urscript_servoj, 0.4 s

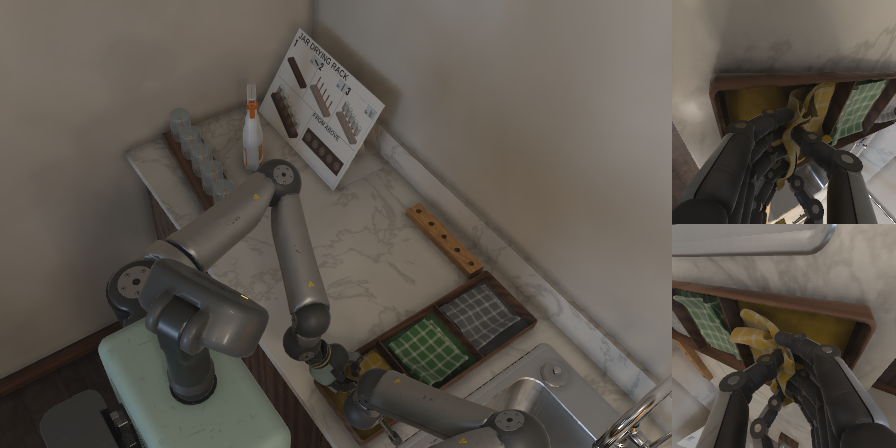R joints 106 21 -126 133 -48 -38 5, 433 -41 964, 44 25 -87, -89 -5 -46, 2, tips 0 -7 146, 23 -1 146, 0 13 149, -23 3 146. L joints 97 20 -117 133 -65 -42 18, 424 42 957, 46 -19 -87, 89 5 46, 3, tips 0 17 144, 23 2 145, 0 -4 147, -23 3 145. Torso joints 809. Base. Camera -87 -444 2320, 42 49 -76, 81 -58 8
servoj([1.8441, 0.3670, -2.2057, 2.3273, -0.8455, -0.6642, 0.0849]) # right
rq_move(251) # right
set_thumb([0.000, -0.007, 0.146]) # right
set_index([0.023, -0.001, 0.146]) # right
set_middle([0.000, 0.013, 0.149]) # right
set_ring([-0.023, 0.003, 0.146]) # right
servoj([1.6934, 0.3497, -2.0503, 2.3264, -1.1365, -0.7309, 0.3209]) # left
rq_move(249) # left
set_thumb([0.000, 0.017, 0.144]) # left
set_index([0.023, 0.002, 0.145]) # left
set_middle([0.000, -0.004, 0.147]) # left
set_ring([-0.023, 0.003, 0.145]) # left
set_torso([0.809])
set_base([0.000, 0.000, 0.0000])

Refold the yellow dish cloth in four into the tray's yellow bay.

servoj([1.8510, 0.3672, -2.2021, 2.3375, -0.8536, -0.6630, 0.0977]) # right
rq_move(206) # right
set_thumb([0.000, -0.023, 0.145]) # right
set_index([0.023, 0.018, 0.146]) # right
set_middle([0.000, 0.022, 0.146]) # right
set_ring([-0.023, 0.020, 0.146]) # right
servoj([1.6996, 0.3470, -2.0472, 2.3381, -1.1479, -0.7281, 0.3397]) # left
rq_move(204) # left
set_thumb([0.000, 0.023, 0.145]) # left
set_index([0.023, -0.019, 0.146]) # left
set_middle([0.000, -0.021, 0.147]) # left
set_ring([-0.023, -0.017, 0.146]) # left
set_base([0.000, 0.000, 0.0003])
